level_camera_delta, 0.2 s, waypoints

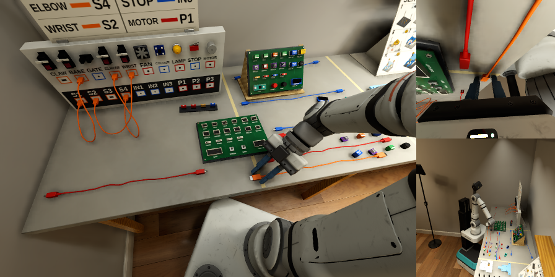R 153 481 193, -58 74 -35, 52 0 -85, 27. Base. Head 21 56. Camera 498, 0 83 56, 100 0 0

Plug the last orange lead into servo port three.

R499500500500500500473 B500500500 E500500
